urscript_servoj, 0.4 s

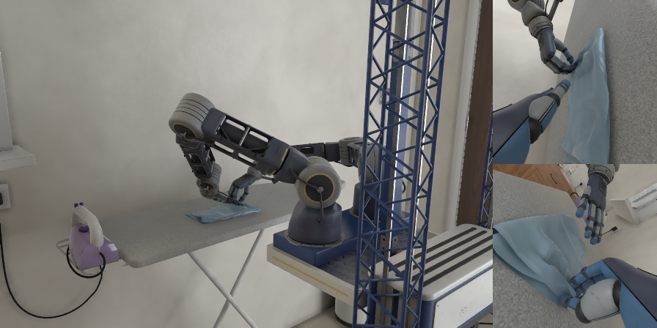R joints 44 96 83 85 -57 46 -64, 771 -39 892, 15 19 -97, 8 98 20, 2, tips 13 35 102, 18 50 104, 4 51 104, -11 49 102. L joints 52 59 52 121 14 -13 -100, 699 141 910, 28 10 -96, -62 78 -10, 25, tips 47 -87 62, 22 -121 81, 4 -129 85, -15 -121 82. Torso joints 600. Camera -619 1012 1498, 76 -60 -25, -62 -79 0
servoj([0.7744, 1.6677, 1.4465, 1.4804, -0.9937, 0.8000, -1.1134]) # right
rq_move(249) # right
set_thumb([0.013, 0.035, 0.102]) # right
set_index([0.018, 0.050, 0.104]) # right
set_middle([0.004, 0.051, 0.104]) # right
set_ring([-0.011, 0.049, 0.102]) # right
servoj([0.9092, 1.0273, 0.9038, 2.1131, 0.2519, -0.2320, -1.7431]) # left
rq_move(177) # left
set_thumb([0.047, -0.087, 0.062]) # left
set_index([0.022, -0.121, 0.081]) # left
set_middle([0.004, -0.129, 0.085]) # left
set_ring([-0.015, -0.121, 0.082]) # left
set_torso([0.600])

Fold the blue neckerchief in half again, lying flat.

servoj([0.7491, 1.6149, 1.4368, 1.4848, -0.9957, 0.8013, -1.0662]) # right
rq_move(224) # right
set_thumb([0.013, 0.029, 0.104]) # right
set_index([0.018, 0.053, 0.105]) # right
set_middle([0.004, 0.054, 0.105]) # right
set_ring([-0.011, 0.051, 0.102]) # right
set_index([0.022, -0.120, 0.082]) # left
set_ring([-0.015, -0.122, 0.082]) # left
